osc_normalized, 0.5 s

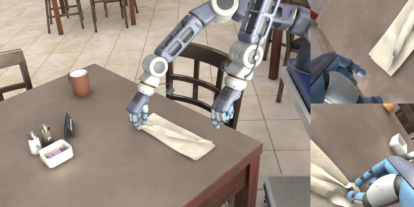R 851 97 777, -2 -2 -100, 69 73 -3, 5, tips 13 27 105, 13 52 106, 6 36 62, -8 34 55. L 569 211 865, -13 -12 -99, -72 -67 17, 28, tips 13 -11 104, 13 -68 105, 5 -36 62, -9 -33 55. Camera 656 1148 1501, 11 -85 -52, -99 -8 -8

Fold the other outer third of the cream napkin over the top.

[-0.026, -0.028, 0.011, 0.000, 0.000, 0.000, 1.00, 0.001, 0.044, 0.001, 0.007, -0.053, -0.005, 0.000, 0.000, 0.000, 0.000, 0.000, 0.000, 0.000, 0.000, 0.000, 0.000, 0.000, 0.000, 0.30, 0.000, 0.000, 0.000, 0.000, 0.000, 0.000, 0.000, 0.000, 0.000, 0.000, 0.000, 0.000]
